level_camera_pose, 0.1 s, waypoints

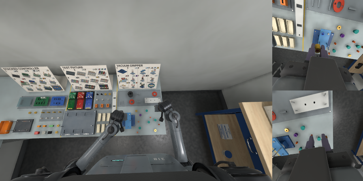R 197 825 92, 0 100 0, 100 0 3, 28. L -115 801 26, 0 100 1, 100 0 3, 20. Base. Camera 981, 0 95 31, 100 0 0
R549706273500600500600500503028 L471700256500600501600500503020 B500500500

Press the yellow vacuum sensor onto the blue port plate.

R549706273500600500600500502028 L479705242500600500600500503010
